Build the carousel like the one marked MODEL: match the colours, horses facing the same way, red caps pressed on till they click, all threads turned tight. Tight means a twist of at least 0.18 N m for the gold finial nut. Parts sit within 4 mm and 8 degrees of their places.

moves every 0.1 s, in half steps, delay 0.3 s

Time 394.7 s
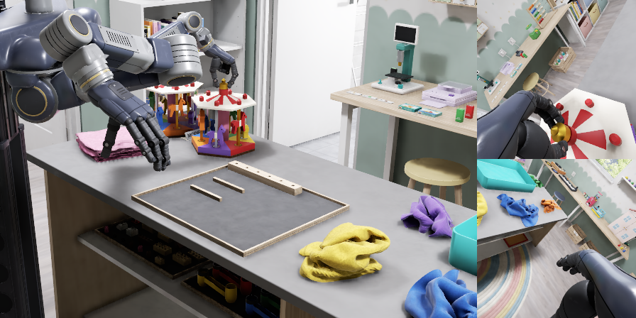C521 R453605537502600500593498463096t515488623i521606624m504606625r487607622l472604602e473579601 L487645821500600501401500484021t514472624i524435625m506436625r490459558l479459552e410627777

L504502496498528500500
hold
L502502496
Li499504499m500504499r500499500
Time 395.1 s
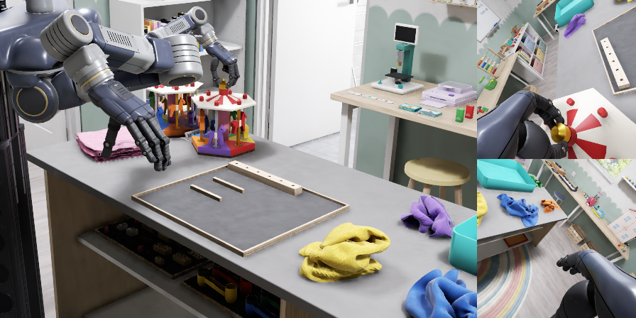C521 R453605537502600500593498463096t515488623i521606624m504606625r487607622l472604602e473579601 L487645821501600501408501539021t514473624i524436625m506437625r490458556l478458551e420616779

L502502496498496502500t501496500i499502500m500502500
L502502496498490502500t500501500i500499500m500499500r500501500e456514506
Lt500502500i500498500m500498500r500501500
L502502498498494502500t501503500i501497500m500497500
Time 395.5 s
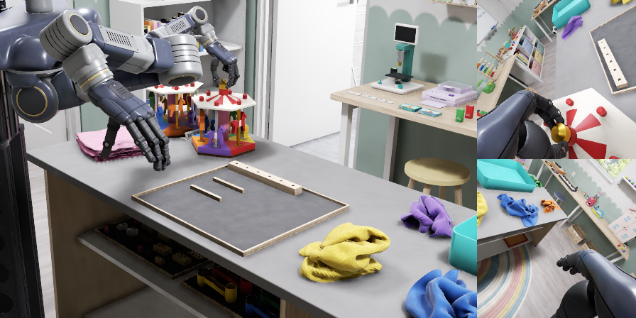C521 R453605537502600499593498463096t515488623i521606624m504606625r487607622l472604602e473579601 L487645821501600501408501540022t514473624i524435625m506437625r490457556l478458551e421615779

L502504500498468502500t501504500i500496500m500497499
L504504500500430502500t501504500i500496500m500494499r500500503l500501501
L502504500500406502500t501502500i500496500m500494500r500501504l501503503
L504500500500398500500r500501508l501502506e428550487
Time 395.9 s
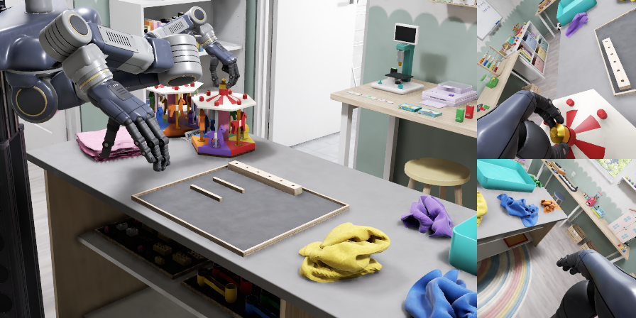C521 R453605537502600500593498463096t515488623i521606624m504606625r487607622l472604602e473579601 L487644820501600501405500532027t514476624i524433625m506433626r490458556l478458551e419616779

L506500498500394500500r500501506l501501504
L506502498498394500500l500500502
L506502500498394500500t500495500i500504500m500505500r500500503l500501504
L506502500500392500500e512496500
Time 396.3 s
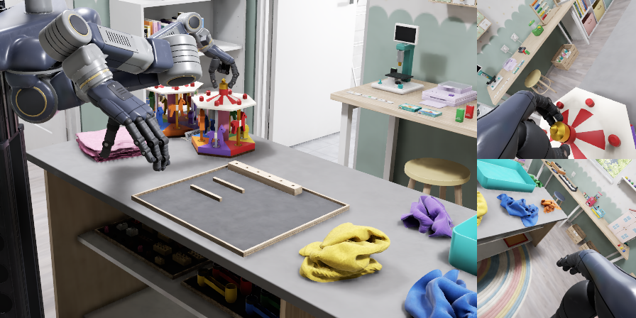C521 R453605537502600500593498463096t515488623i521606624m504606625r487607622l472604602e473579601 L487645821499600501408500462035t515478624i524429625m506428625r490459562l479460555e409627777

L504502500500392500500m500505500
L504500502500392500500t500497500i499504500m500505500
L504502502500392502500t500497500i500504500m500505500e558474497
L506502502498392502500t500501500i500504500m500505500
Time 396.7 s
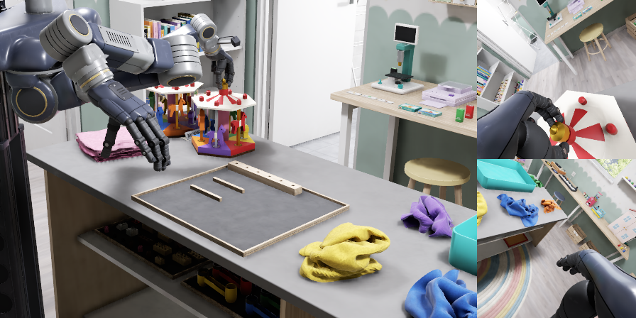C521 R453605537502600500593498463096t515488623i521606624m504606625r487607622l472604602e473579601 L487645820500600500465500406028t515474624i524432625m506432625r490460566l478461559e413629775

L506502500500418502500t501498499i500501499m500501499
L506502498500462502500t502492498i499501499m500501498r500500498l501499498
L504502500498512500500t502489498i499501499m500502498r500500497
L504500502498558500500t502493499l501499497e414528525
